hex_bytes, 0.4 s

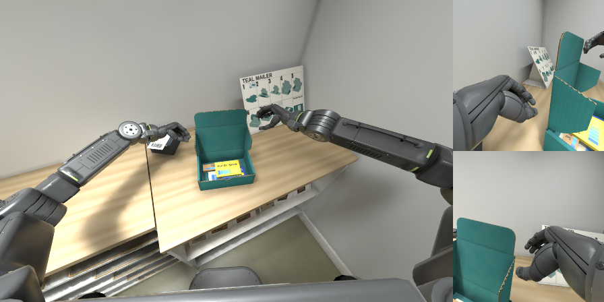R 123 339 449, -66 71 23, -13 -41 90, 37, tips 12 15 104, 18 64 105, 3 64 105, -11 65 102, -23 67 92. L -164 433 460, 73 69 -7, -31 23 -92, 3, tips 13 -30 105, 18 -47 105, 4 -44 105, -11 -44 102, -23 -46 92. Base. Head -3 48. Camera 1446, 0 74 67, 100 0 0

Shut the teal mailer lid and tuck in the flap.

9B28DC7B36745657388B08008008008008008008008008008008008008008008007CF7BB86D7E9739A66FEB8017B27F57FA8367FD8008147FA800800800800800800800800800800800
